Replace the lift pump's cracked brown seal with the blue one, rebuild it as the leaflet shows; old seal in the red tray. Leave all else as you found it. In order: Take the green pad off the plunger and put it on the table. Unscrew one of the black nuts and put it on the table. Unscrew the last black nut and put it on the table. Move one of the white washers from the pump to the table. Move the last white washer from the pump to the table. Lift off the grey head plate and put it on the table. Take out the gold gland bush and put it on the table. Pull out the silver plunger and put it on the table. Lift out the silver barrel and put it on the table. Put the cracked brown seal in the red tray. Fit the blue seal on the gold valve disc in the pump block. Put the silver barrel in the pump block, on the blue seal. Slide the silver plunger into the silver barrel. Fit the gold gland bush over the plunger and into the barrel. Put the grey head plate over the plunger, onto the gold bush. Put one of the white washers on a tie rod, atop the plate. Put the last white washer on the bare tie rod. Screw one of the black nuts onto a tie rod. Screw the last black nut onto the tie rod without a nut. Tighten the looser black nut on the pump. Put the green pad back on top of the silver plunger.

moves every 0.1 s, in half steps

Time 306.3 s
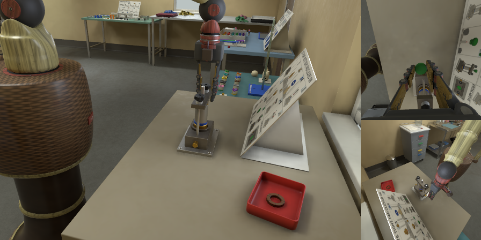C526 R524583477501600500597500475033e446442477

R492388468
R491394453
R489406436
R484434417
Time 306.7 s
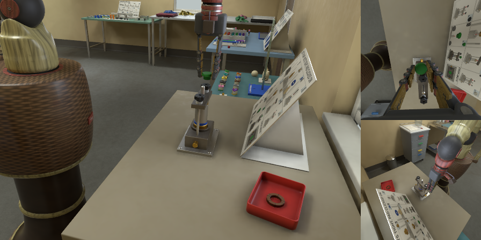C526 R523562468500600500597500475033e436432473

R481460404
R481484410
R484498422
R486506446
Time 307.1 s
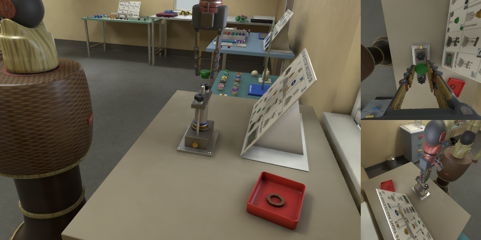C526 R519558450500600501597501475033e433430466

R489508466
hold
R495498496
hold
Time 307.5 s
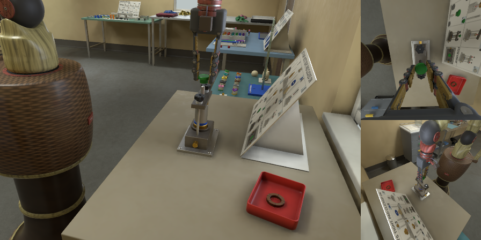C526 R518559445500600500597500475033e432431464

hold
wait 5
R498500503
R499504504
R498508503
